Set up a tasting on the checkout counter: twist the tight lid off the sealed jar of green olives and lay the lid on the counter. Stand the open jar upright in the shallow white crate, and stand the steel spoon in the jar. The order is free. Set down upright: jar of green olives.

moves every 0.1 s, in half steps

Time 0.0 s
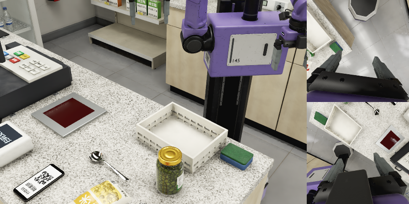C534 R493601508500600500400500493094e538580570 L606632487500600500600500507094e655592554

hold
R502504495 L498502501501498502500
R502512486 L493506503503492505500
R505528469497500499500 L483512506505484511500
R508544447496500500500 L473518508506476517500
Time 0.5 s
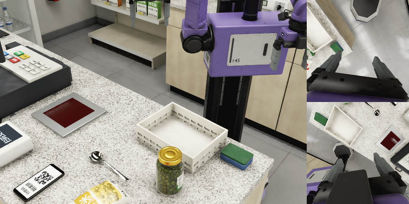C534 R493603506500600500400500493094e538581569 L605633488498600501600501510094e655592554

R513560430493500499500 L465522510508470521500
R516572417491500500500 L461524512508466523500
R517578410491500500500 L459526512509464524500
R515580405489500501500 L458526513510462526500
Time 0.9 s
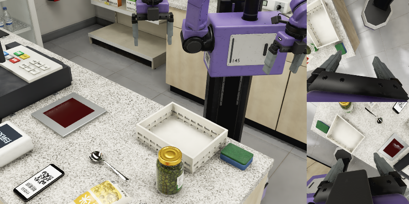C534 R496615492501600496400500493094e540583562 L598638490484599504594514531094e657592554

R514580403489500501500 L458526513510462526500
R516578402489500501500e476520458 L459524512510462526500
R517580401489500501500e457520465 L459524512507464525500
R517580401488500499500e443522467 L461522512507464525500
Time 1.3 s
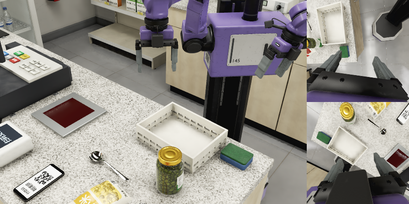C534 R499629474500600491400500493094e536587554 L591642492467594504581526553094e660591556

R516582402488500499500e442528461 L459522512509464524500
R517580404488500499500e440534457 L460522510510464526500
R517580404489500501500e442542452 L460524508510462526500
R518580403489500501500e446552446 L461522507508462527500
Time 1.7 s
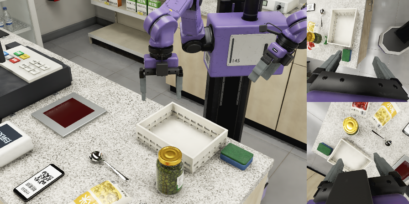C534 R501642460501599486400500493094e526593546 L584646494454589500565533569094e662589558

R516580402488500499500e452564441 L462522509509462524500
R514580403488500499500e459576436 L462522509509464524500
R512576408488500499500e468582438 L462524509510464526500
R511570415489500501500e483582440 L461524507508464527500
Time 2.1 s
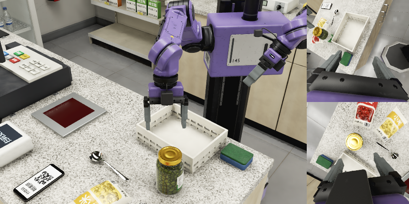C534 R505658440501598480400500493094e519606534 L576651496440580492538537585094e663588561

R509554434491500500500 L462524509507464525500
R505538455 L465522510508466523500
R501520475496500500500 L471520509508470521500
L478514506505478515500
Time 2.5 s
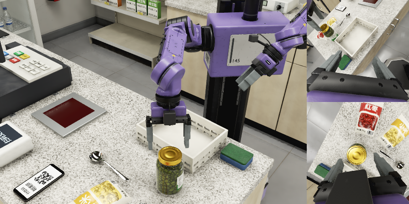C534 R506666431502597477400500493094e519617527 L569655497432571482514536592094e663587562

R500502496 L488508503502488510500
hold
L498500501501498502500
L500500500
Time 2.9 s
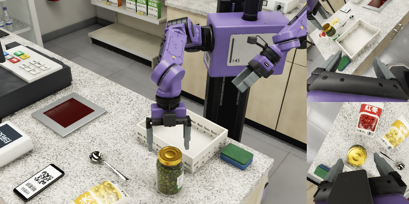C534 R506667431502597476400500493094e519617527 L568656497430568479507535593094e664587561

hold
hold
R502504499
R505512497497500499500
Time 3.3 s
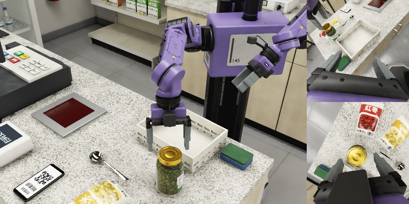C534 R506667430502597476400500493094e519617527 L568656497430568479506535593094e663587561

R507526497
R505536496496500500500
R503538496
R502530499
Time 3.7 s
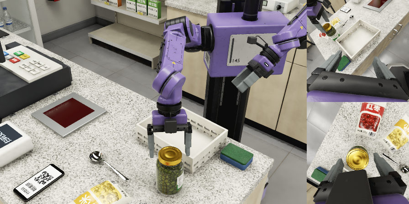C534 R507673430502597474400500493094e518617528 L568656497430568479506535593094e664587561

R500518500
hold
hold
R500500500500500500460
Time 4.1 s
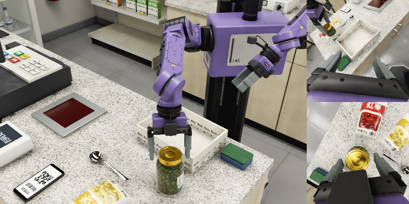C534 R507675430502596474400500493094e518617528 L568656497430568479506535593094e664587561

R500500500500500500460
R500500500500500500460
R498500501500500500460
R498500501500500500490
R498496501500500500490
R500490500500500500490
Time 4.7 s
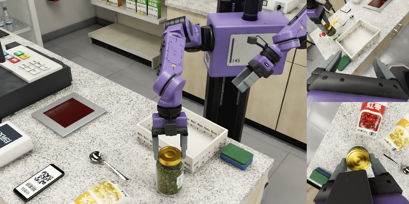C534 R507675430502597474400500493070e518617528 L568656497430568479506535593094e664587561

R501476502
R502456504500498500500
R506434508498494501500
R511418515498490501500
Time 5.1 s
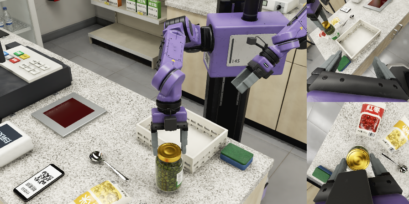C534 R507668430502597474400500491072e518616528 L568656497430569479507535593094e663587561

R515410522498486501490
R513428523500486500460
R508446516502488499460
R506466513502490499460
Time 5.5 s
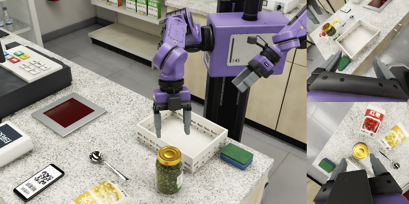C534 R509655434504597474401500483072e519611531 L568656497430568479506535593094e664587561

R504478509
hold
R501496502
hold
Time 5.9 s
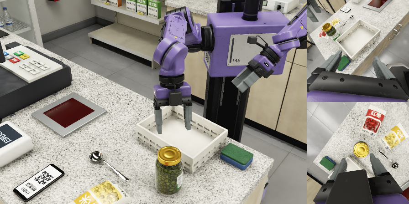C534 R510653435505597474402500481059e519610532 L568656498430568479506535593094e664587561

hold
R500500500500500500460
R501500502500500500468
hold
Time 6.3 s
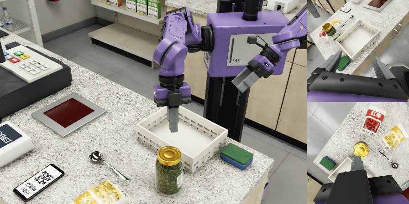C534 R510653435505597474402500481000e519610532 L568656497430568479506535593094e664587561

hold
hold
R499506498500500500540
R496514495501500502540
R493530490501500502540
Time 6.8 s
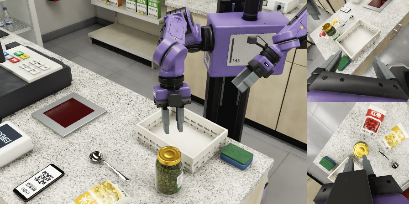C534 R510654434505597475402500481040e519610531 L568656497430568479506535593094e663587561

R490544487503500501540
R488554484502500499540
R488552484502500499514
R489542485
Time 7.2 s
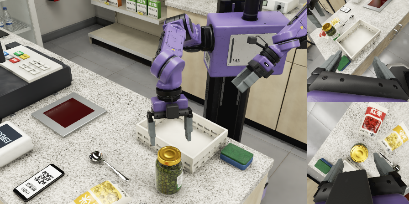C534 R508663432505597476402500481094e518616528 L568656497430568479506535593094e664587561

R491530491
R496516495
hold
hold
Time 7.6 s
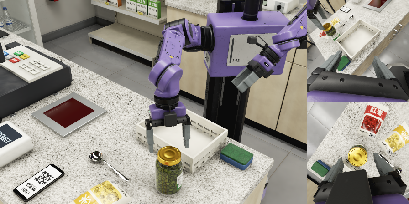C534 R507667430505597476402500481094e518618527 L568656497430568479506535593094e663587561

hold
R498508501
R499520503
R499532503
R499538503
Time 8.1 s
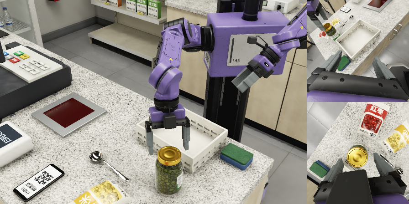C534 R506670431505597476402500481094e517618527 L568656497430568479506535593094e664587561

R499534503
R500526500
R500514500
hold
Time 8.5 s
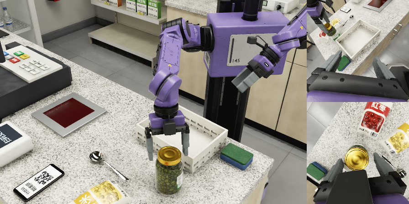C534 R506675431505597476402500481094e516618527 L568656497430568479506535593094e664587561

hold
hold
R501498502500500500460
R500500500500500500460
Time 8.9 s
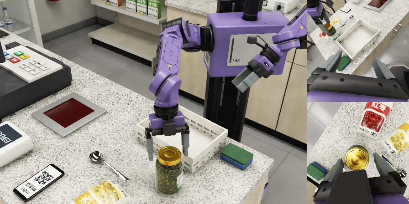C534 R506675431505597476402500481078e516618527 L568656497430568479506535593094e664587561

R500500500500500500460
R498500501500500500460
R498498501500500500490
R498494501500500500490
R498484501500500500490
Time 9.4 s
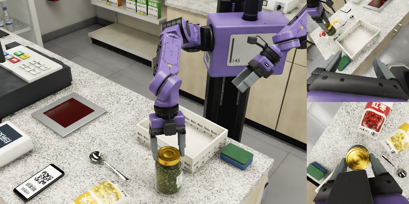C534 R506675431505597476402500481070e516618528 L568656497430568479506535593094e664587561

R499468503
R503446505 L501498502
R508426512
R513408518e515468513
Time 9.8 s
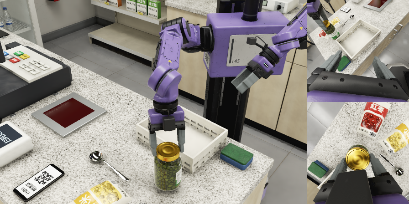C534 R506671431505597477402500481070e516617528 L567656497430569479507535593094e663587562

R514410524e514462516
R513418523
R509438520
R507456514
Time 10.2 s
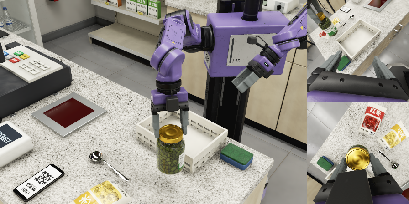C534 R508657434505597477402500481070e518611531 L568656497430568479506535593094e664587562

R504474509
hold
hold
R502490504
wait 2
